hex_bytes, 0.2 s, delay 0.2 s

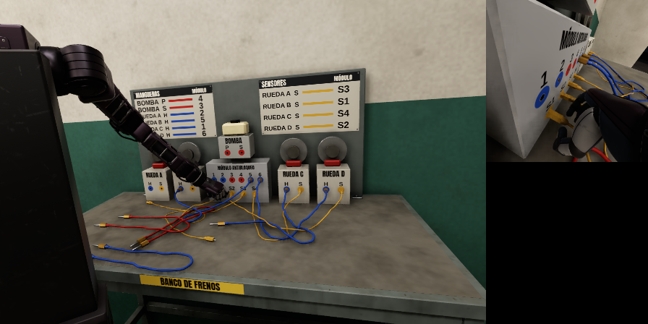R -129 393 1074, 7 90 42, 98 2 -21, 13, tips 15 22 91, 15 56 92, 6 38 57, -8 34 50, -18 34 46. Base. Camera 423, -2 22 97, 100 7 0

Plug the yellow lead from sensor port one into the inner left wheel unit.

8087F47608077FE7F3DE88008008008008008008008008007FE8018167FC80380F800800800
